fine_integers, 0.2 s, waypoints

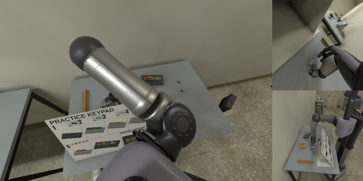R 392 -130 21, 0 0 -100, 61 79 0, 16, tips 14 19 91, 14 60 92, 5 37 62, -8 34 55. Base. Head -50 60. Camera 95 -53 676, 33 -39 -86, -76 -65 0
39217,-12956,2087,-10093,-29734,-11,1649,1410,1923,9064,1390,5996,9206,499,3669,6233,-819,3408,5491,0,0,0,-8648,10386

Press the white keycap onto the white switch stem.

39207,-12965,2065,-10116,-29760,-36,1649,1382,1994,9098,1392,6002,9202,473,3681,6158,-820,3406,5466,11,0,3,-8648,10377
